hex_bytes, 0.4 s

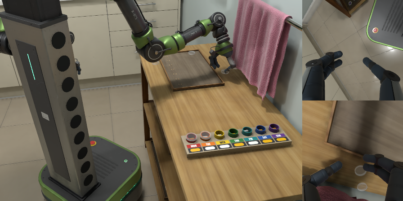R 323 682 1273, -2 100 2, -60 -3 80, 44, tips 0 -31 130, 12 30 131, -12 30 131. L -459 795 1458, 15 94 31, -43 34 -84, 49, tips 0 34 146, 12 -33 147, -12 -33 147. Base. Camera 1482, -1 55 83, 100 3 0

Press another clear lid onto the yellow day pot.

62688E87980E80286DA718008008008008008008008008008008008008008008009B9800800800800800800800800800800800800
